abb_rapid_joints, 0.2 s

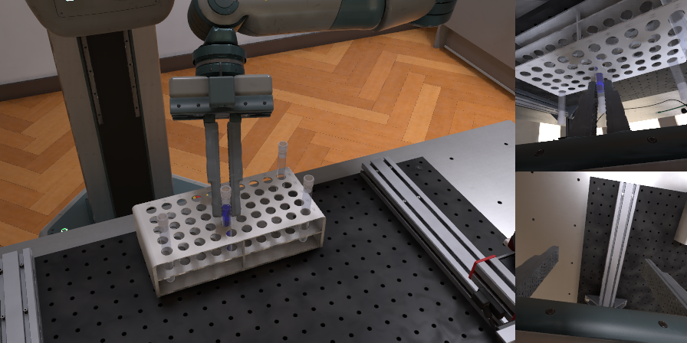R joints 91 34 -65 78 85 -115 42, 693 -276 209, 0 0 -100, 0 100 0, 128. L joints 82 31 -87 126 40 -83 79, 638 43 87, 68 -21 -71, 29 96 0, 11. Torso joints 606. Camera 1113 -114 555, -71 30 -63, 37 93 2
T_ROB_R: MoveAbsJ [91.0,34.3,-64.6,77.7,84.8,-115.4,42.3], vmax, fine, tool0;
T_ROB_R: g_MoveTo 128.0;
T_ROB_L: MoveAbsJ [82.2,31.4,-87.0,125.7,39.8,-82.9,78.7], vmax, fine, tool0;
T_ROB_L: g_MoveTo 11.3;
Set_torso [606.1];

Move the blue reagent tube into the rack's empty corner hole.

T_ROB_L: MoveAbsJ [83.1,31.3,-86.3,125.7,41.1,-83.4,78.5], vmax, fine, tool0;
T_ROB_L: g_MoveTo 7.5;
